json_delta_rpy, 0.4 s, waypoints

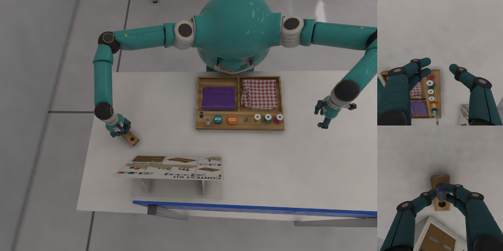R 476 -532 58, 0 0 -100, -77 64 0, 12, tips 0 -14 146, 12 15 147, -12 16 146. L 450 341 174, 0 0 -100, 100 -8 0, 36, tips 0 27 146, 12 -26 147, -12 -27 146. Base. Camera 884 -85 1216, -35 -10 -93, -5 99 -9

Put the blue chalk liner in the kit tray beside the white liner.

{"right": {"position": {"x": 0.5, "y": 0.3, "z": 0.0}, "grip": 0.08, "thumb": {"thumb_x": 0.0, "thumb_y": -1.7, "thumb_z": -0.3}, "index": {"index_x": 0.0, "index_y": 0.2, "index_z": -1.4}, "middle": {"middle_x": 0.0, "middle_y": -7.1, "middle_z": 0.6}}, "left": {"position": {"x": -0.1, "y": -0.1, "z": -0.3}, "thumb": {"thumb_x": 0.0, "thumb_y": 0.1, "thumb_z": 0.0}, "index": {"index_x": 0.0, "index_y": -0.7, "index_z": -0.1}, "middle": {"middle_x": 0.0, "middle_y": 0.1, "middle_z": 0.0}}}
